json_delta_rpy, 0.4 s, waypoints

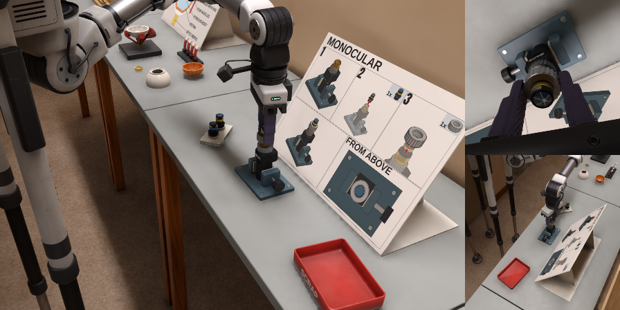R 531 -318 120, 0 0 -100, 51 86 0, 35. Base. Camera -81 -909 613, 56 63 -54, 75 -66 1

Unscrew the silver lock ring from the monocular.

{"arm": {"position": {"x": 0.0, "y": 0.0, "z": 2.0}, "rotation": {"roll": 0.0, "pitch": 0.0, "yaw": 44.9}, "grip": 0.00}, "base": {"forward": 0.0, "left": -0.1, "turn_left": 0.0}}
